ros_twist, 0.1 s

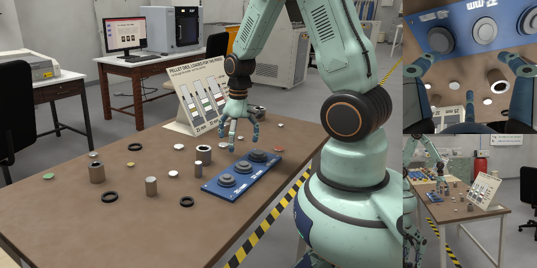R 226 -260 85, 0 1 -100, 97 24 0, 115, tips 0 -66 147, 56 32 147, -57 33 147. Base. Camera 311 693 511, 3 -92 -39, -100 -3 0

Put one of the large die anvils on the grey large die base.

twist: {linear: {x: 0.061, y: -0.205, z: -0.013}, angular: {x: 0.00, y: 0.00, z: 0.00}}
gripper: {position: 0.098}
thumb: {thumb_x: 0.000, thumb_y: 0.020, thumb_z: -0.001}
index: {index_x: -0.039, index_y: -0.015, index_z: -0.002}
middle: {middle_x: 0.040, middle_y: -0.027, middle_z: -0.002}
cmd_vel: {linear: {x: 0.000, y: 0.000}, angular: {z: 0.00}}
